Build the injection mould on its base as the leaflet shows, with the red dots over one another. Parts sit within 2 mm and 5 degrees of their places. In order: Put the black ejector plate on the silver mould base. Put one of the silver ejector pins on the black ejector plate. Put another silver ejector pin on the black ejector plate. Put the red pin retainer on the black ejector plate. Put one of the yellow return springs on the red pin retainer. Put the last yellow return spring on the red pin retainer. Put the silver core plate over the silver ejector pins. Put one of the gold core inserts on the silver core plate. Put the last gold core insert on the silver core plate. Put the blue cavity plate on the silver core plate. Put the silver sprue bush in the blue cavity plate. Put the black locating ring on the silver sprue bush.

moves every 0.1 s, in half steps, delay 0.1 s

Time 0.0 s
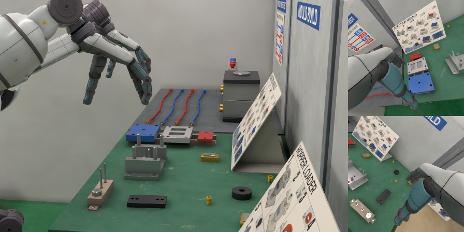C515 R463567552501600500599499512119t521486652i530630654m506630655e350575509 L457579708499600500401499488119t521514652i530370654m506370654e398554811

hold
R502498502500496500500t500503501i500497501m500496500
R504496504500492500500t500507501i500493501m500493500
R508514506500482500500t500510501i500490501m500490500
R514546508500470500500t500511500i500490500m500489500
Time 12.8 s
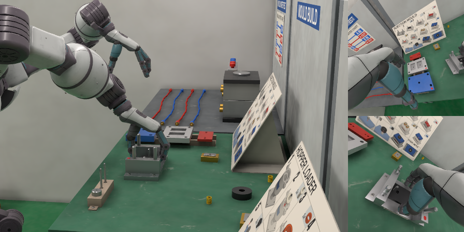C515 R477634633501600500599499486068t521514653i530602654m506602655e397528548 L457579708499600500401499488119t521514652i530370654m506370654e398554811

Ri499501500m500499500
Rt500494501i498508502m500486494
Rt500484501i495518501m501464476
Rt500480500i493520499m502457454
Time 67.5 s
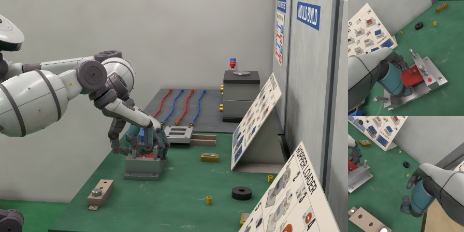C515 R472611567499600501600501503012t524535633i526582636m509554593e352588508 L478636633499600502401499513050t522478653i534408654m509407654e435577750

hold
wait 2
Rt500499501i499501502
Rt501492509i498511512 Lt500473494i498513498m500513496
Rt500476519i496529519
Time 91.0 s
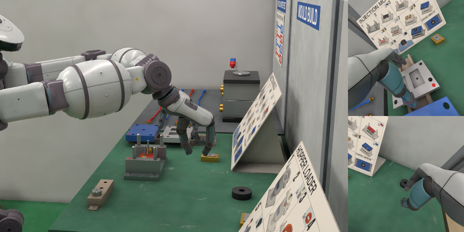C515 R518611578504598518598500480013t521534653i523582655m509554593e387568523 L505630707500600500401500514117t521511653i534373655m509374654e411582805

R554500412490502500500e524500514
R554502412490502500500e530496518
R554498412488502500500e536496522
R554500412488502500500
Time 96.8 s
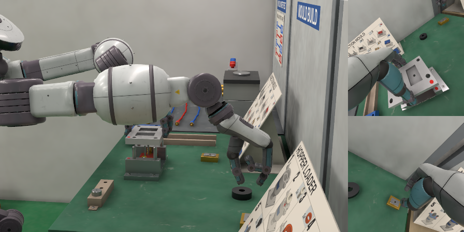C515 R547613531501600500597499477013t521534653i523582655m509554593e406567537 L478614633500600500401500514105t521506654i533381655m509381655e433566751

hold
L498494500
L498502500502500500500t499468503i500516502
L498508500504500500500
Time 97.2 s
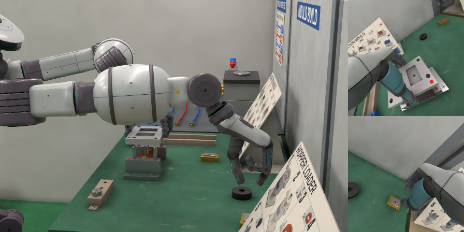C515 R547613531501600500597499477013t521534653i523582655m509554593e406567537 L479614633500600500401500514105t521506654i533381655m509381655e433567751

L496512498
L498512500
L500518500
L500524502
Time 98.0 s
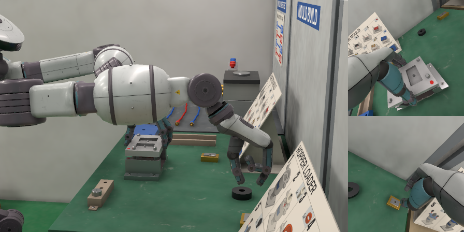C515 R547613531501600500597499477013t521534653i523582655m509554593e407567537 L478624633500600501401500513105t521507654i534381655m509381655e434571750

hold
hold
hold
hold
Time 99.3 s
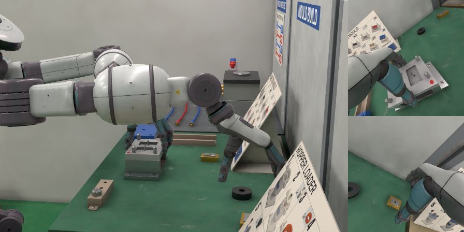C515 R547613531501600500597499477117t521488652i533629654m508622655e406567537 L478627633500600501401500514105t521507654i534382655m509381655e434572751

Rt500504501i500497501m500499500 L500502500t501472503i499514501m499515499
R498502500t500508501i500493501m500491500 Lt500488502i499506501m500507500
R500504500t500511501i500490501m500488500 Lt500499500i500499500m500499500
R500526500t500511500i500490500m500489500 Lt500501500
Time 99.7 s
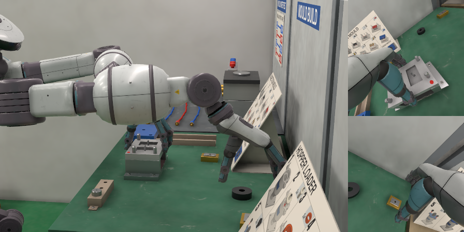C515 R547613531502600500597498477110t521493653i533624655m509622654e406567537 L478627633500600501401500514106t521508654i533381655m509381655e434572751

R500554500t500511500i500490500m500490500 Li500499500m500499500
R498576498t500511500i500490500m500489500
R498580498t500511500i500490500m500489500e494534488 L500500500t500501500i500499500m500498500
R498566498t500511500i500490500m500489500 L500486500t500502499m500497500
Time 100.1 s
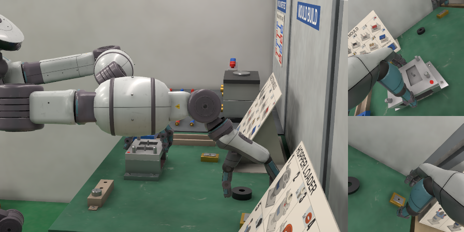C515 R547625531501600500597499477083t521506653i533611655m509609654e406570536 L478627633500600501401500514110t521510653i534379655m509379655e434572751

R500548500t500511500i500490500m500489500 L500466500i500498500
R500522502t500510500i500489500m500494500 L508452504i500497500m500498500
R498508502t500508500i500490500m500495500 L520450508t500501500i500496500m500496500
Rt500502500i500496500m500496500 L544462518i500497500e496484508
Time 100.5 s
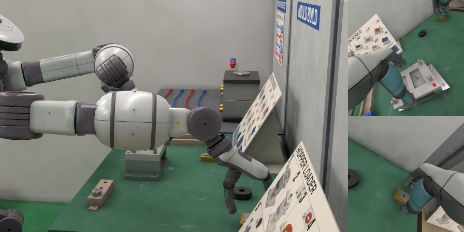C515 R546633531501600500597499477058t521519653i533598655m509597655e406575535 L479620633500600501401500514115t521511652i534376655m509376655e434570751

Rt500502500i500497500 L572478526498502500500t500499501e496494516
Ri500498500 L590492534498504500500i500499500e498504516
R502500500t500499500i500499500 L598492538498504498500t500499500e500510512
Rt500501500 L602494540e500512510
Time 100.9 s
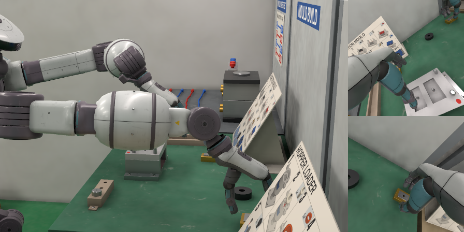C515 R547633531502600500597498477051t521522653i533593655m509594655e406575534 L495615639499600501401499515117t521511653i534374655m509373655e433568753

L604494540498502498500e502512502
L602494538500504498500e502512496
L602494538500504496500e504514490
L592494534498502496500e504510488
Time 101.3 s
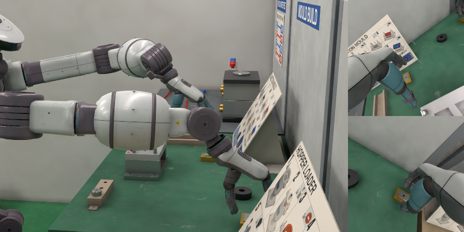C515 R547633531502600500597498477051t521522653i533593655m509594655e406575534 L516613647500600501402500518117t521511652i534374655m509373655e433570753

L578498530498502496500e504510488
L554504520e502508492
L530514512
L512516504
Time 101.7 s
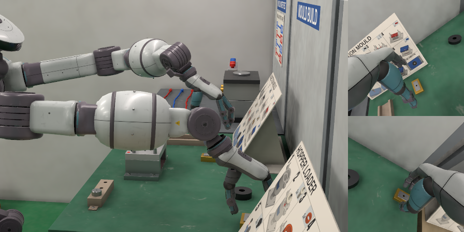C515 R547633531502600500597498477051t521522653i533593655m509594655e406575534 L531614653501600500402501519117t521511652i534374655m509373655e434572750

hold
hold
hold
R500512500
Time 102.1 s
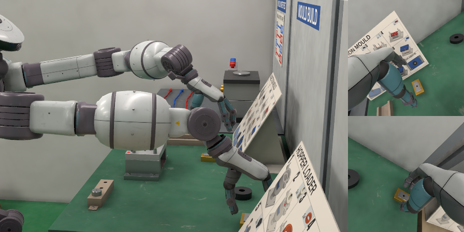C515 R547633531502600500597499477051t521522653i533593655m509593655e406575534 L532615653502600500402502519116t521511653i534374655m509373655e434574750

R500524500
R500528500
R500522500
R500514500
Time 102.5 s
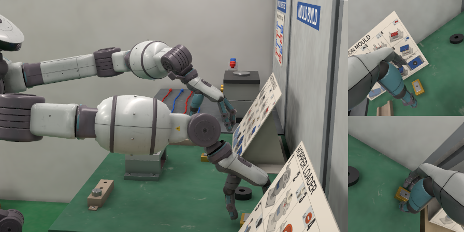C515 R547638531501600500597499477051t521522653i533593655m509593655e406576534 L532615653502600500402502519117t521511652i534374655m509373655e434574750

hold
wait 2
Rt500503500i500495500m500496500
Rt500505500i500494500m500495500
Ri500494500m500495500
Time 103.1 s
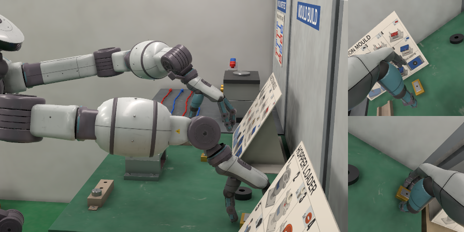C515 R547639531502600500597499477049t521523653i533592655m509593655e406576534 L532615653502600500402502519117t521511652i534374655m509373655e434574750

Rt500504500i500493500m500495500
Rt500504500i500498500m500495500
Rt500504500m500495500
Rt500501500i500497499m500499500
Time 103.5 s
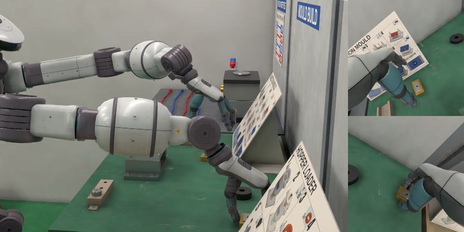C515 R547639531502600500597498477038t522528653i533586655m509587655e406576535 L532615653502600500402502519117t521511652i534374655m509373655e434574750

Rt501510498i500491498m500496498
Rt501520495i499487497m500491496
Rt502527492i498485496m500487495
R498492502i498485496
R498478504t502526493i498484496m499487496
R490468516500492500500
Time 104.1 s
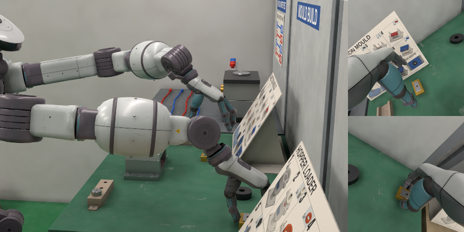C515 R546639531501600500597499477034t521530653i534584655m509585654e406576534 L532615653502600500402502519117t521511652i534374655m509373655e434574750

R476466534500482500500
R460466552500474500500 L498498502
R448468568500466500500
R440468578502460500500
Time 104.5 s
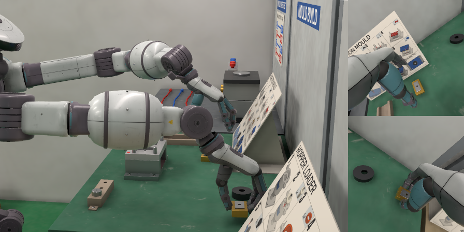C515 R541632539502600499600498491034t521530653i534584655m509585654e401574531 L532615653502600500402502519117t521511652i534374655m509373655e434574750

R438470582502458502500
R438468582502458502500e466508476
R440468584502458502500
R440470584502458502500
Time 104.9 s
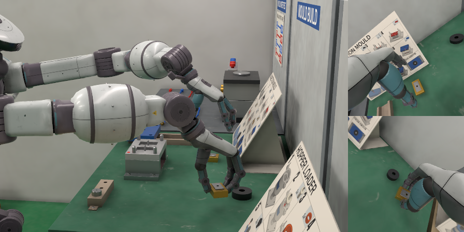C515 R528627556502600499598498521034t521530653i534584655m509585654e392575524 L532615653502600500402502519117t521511652i534374655m509373655e434574750

R438468584502458502500
R438468584502458502500
R438468582502458502500
R440468584502458502500
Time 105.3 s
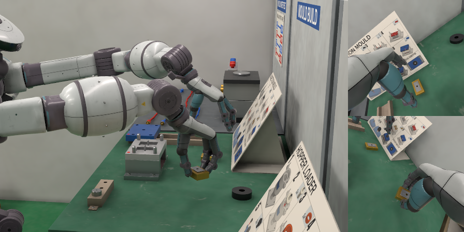C515 R515621573502600499587498550034t521530653i534584655m509585654e386575521 L532615653502600500402502519117t521511652i534374655m509373655e434574750

R440468584504458502500
R438470584504458504500e502504500
R438470582502458502500t503527493
R438470582502458502500
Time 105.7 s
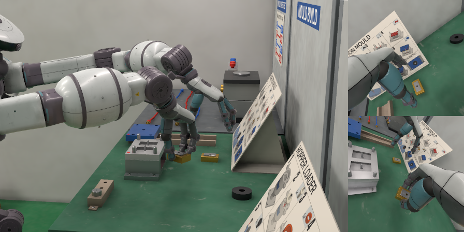C515 R502615591502600500568498573034t521530653i534584655m509585654e385575520 L532615653502600500402502519117t521511652i534374655m509373655e434574750

R438468584502458502500
R440468586502456502500
R440468586500456502500
R442474580500460502500
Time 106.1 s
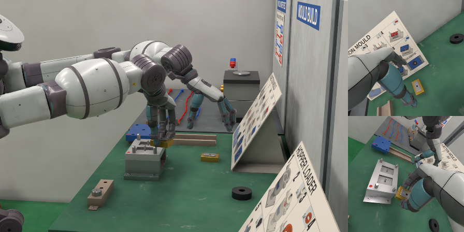C515 R489609608502600501542499591034t521530653i534584655m509584654e387573522 L532615653502600500402502519117t521511652i534374655m509373655e434574750

R444480574502464502500e522492514
R454498562502468502500e522504512
R466522546502476502500
R480540528502486502500
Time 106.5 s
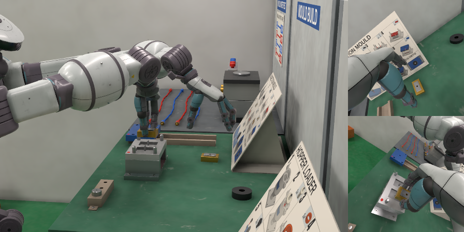C515 R478607622502600501518499598034t521530653i534584655m509584654e391571525 L531615653502600500402502519117t521511652i534374655m509373655e434573750

R492542512
R496528504500498502500
R498510500
hold
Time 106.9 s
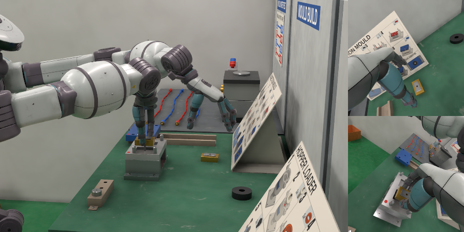C515 R476615625501600501514499599034t521530653i534584655m509584654e392573525 L532615653502600500402502519117t521511652i534374655m509373655e434574750

hold
R500502504500502500500
R502506508500504500500
R500508506
R500508502
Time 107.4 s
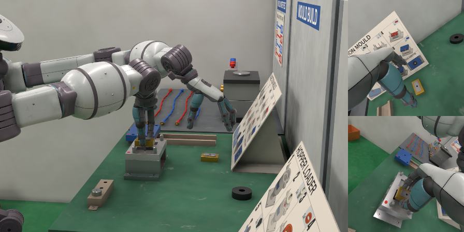C515 R476616626500600501515499599034t521530653i534584655m509584654e393573525 L532615653502600500402502519117t521511652i534374655m509373655e434573750

R498508500t504527492
R500508500
R500508500
R500508502
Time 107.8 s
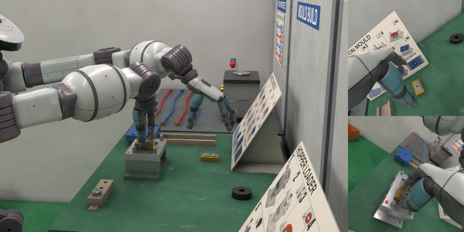C515 R476618626500600501516499599034t522530653i534584655m509584654e393574525 L532615653502600500402502519117t521511652i534374655m509373655e434573750

R500506502
R500502502
R496502498
R494502496
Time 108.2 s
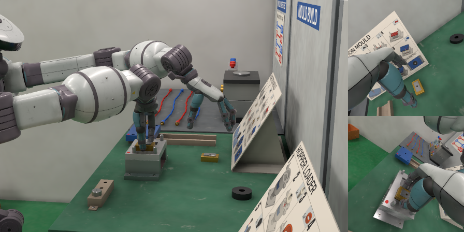C515 R476620626501600501516499599034t522530653i534584655m509584654e393574525 L532615653502600500402502519117t521511652i534374655m509373655e434573750

R496504496
R498506498
hold
hold
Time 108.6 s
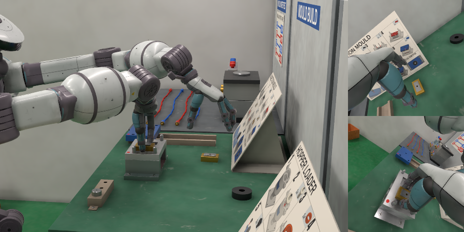C515 R476621626501600501516499599034t522530653i534584655m509584654e392575525 L532615653502600500402502519117t521511652i534374655m509373655e434574750

R498504500t503520495i499488497m500491497 Lt500495501i500499500m500501500
Rt501507499i500496499m500497499 Lt500492501i500503500m500505500
Rt500499500i500501500m500501500 Lt500489501i500506500m500508500
Lt500489500i500509499m500511500
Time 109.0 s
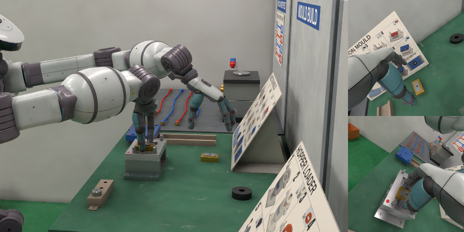C515 R476621626501600501516499599035t521529653i534584655m509585655e392574525 L532615653502600500402502519108t521505653i534377655m509376655e434574750

Rt500499500i500501500 Lt500490500i500509499m500511500
R500504498t500499500i500501500m500501500 Lt500490500i500510500m500511500
Rt501497500i500503500m500503500 Lt500496500i500510500m500511500
Rt501492500i500508500m500507500 Lt500497500i500505500m500505500
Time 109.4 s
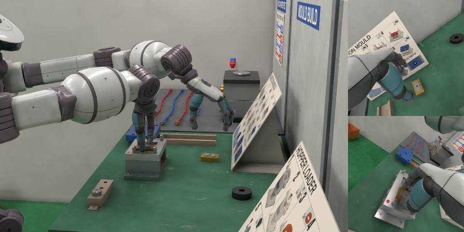C515 R476621626501600501516499599038t521528653i534586655m509587655e392574525 L531615653502600500402502519082t521492654i534389655m509390655e434574750

Rt501492500i500509499 Lt500498500i500504500m500505500
Rt500493500m500503499 Lt500497500i500504500
Rt500495501m500501500
Ri500499500 Lt500498500i500502500m500502500
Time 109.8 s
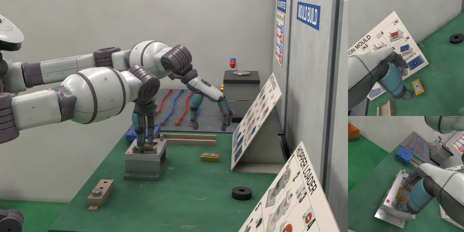C515 R476621626501600501516499599051t522522653i534595654m509593654e392575525 L531615653502600500402502519073t521490654i534395655m509396655e434574750

Ri500497500 Lt501489499i500505500m500506499
Rt500498500m500499500 Lt500499500i501500500m500499500
Rt500499500 Li500499500m500498500
hold
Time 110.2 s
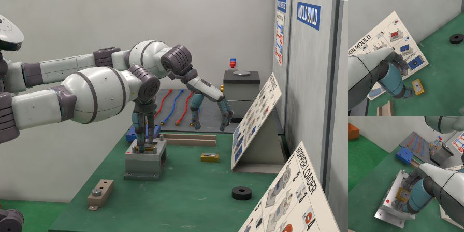C515 R476620626500600501516499599051t522521653i534593654m509593655e392574525 L531615654502600500402502519066t522484653i534398655m509398654e434573750

hold
Rt499500500 L500502500
R500502500 L500510498
R500484500t500501500 L502536498
R502464498t500501500 L502562498
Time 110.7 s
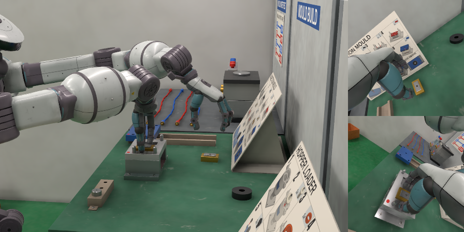C515 R476620626500600501516499599051t521521653i534592654m509592655e392574525 L531616653502600500402502519071t521487654i534396655m509396654e434574750

R496460488500506500500t500502500 L500578500500500502500
R488470476500514500500t500502500 L500578502e502536506
R474482450500526500500 L500562500e500526506
R462490428500534500500 L498540498
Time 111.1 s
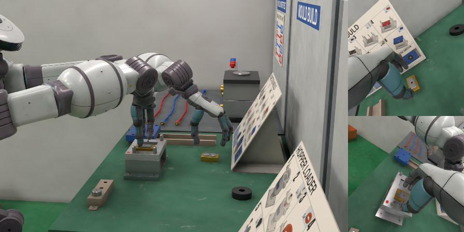C515 R475614623501600501520499598049t521523653i534592654m509592655e389573523 L532631653501600500402501519071t521487654i534396655m509396654e435582750

R452496412500542500500 L498518498
R450496408500546500500
R450496406500546500500
R450496406500546500500
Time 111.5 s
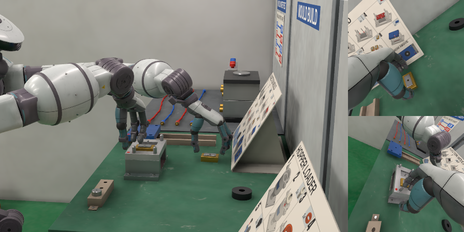C515 R466612606501600501548499588049t521523653i534592654m509592655e369579513 L531636653501600500402501519071t521487654i534396655m509396654e435584751

R450496406500546500500
R450496406500546500500
R450496406498546502500
R452496408498544502500e412546492
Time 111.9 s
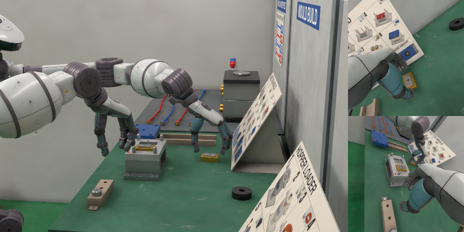C515 R455612586502600502575497566049t521523653i534592654m509592655e346591507 L531636653501600500402501519071t521487654i534396655m509396654e435584751

R458496418498540500500e424534498
R466500434498532500500e438528500
R478508458498520502500
R490516480498510502500
